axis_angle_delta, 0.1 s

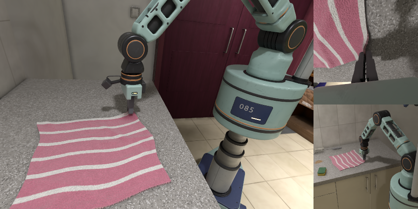R 539 -360 924, 0 0 -100, -59 -81 0, 2. Camera 919 -46 1242, -77 -43 -48, -53 84 10

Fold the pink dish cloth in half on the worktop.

position: 3.6 1.2 4.3; rotation: -0.50 0.86 0.04 0.5; gripper: 0.0
